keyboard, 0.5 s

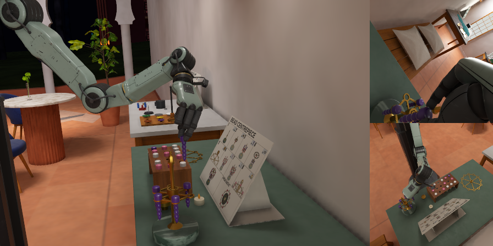R -17 296 1075, -29 95 -12, 35 -2 -94, 7, tips 19 38 149, 21 75 150, 9 53 78, -13 51 69. Camera 594, -1 23 97, 100 5 0

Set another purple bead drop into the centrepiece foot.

> d9 f14 s87 e11 x7
